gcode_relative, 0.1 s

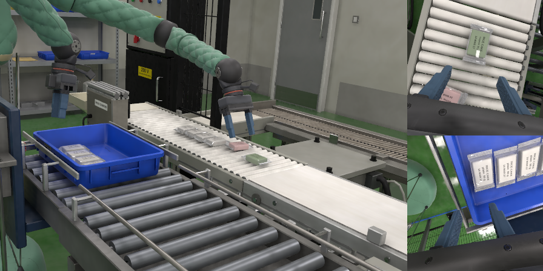R 549 155 128, 17 -21 -96, 99 1 17, 47. L 831 658 79, 43 -1 -90, 2 -100 2, 77. Camera 1888 -350 481, -75 60 -28, 61 79 6

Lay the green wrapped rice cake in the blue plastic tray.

T1 G91 G1 X-0.1 Y0.8 Z0.0
T2 G91 G1 X5.1 Y0.3 Z-0.6 A-0.2 B-0.4 C0.3 S77.2
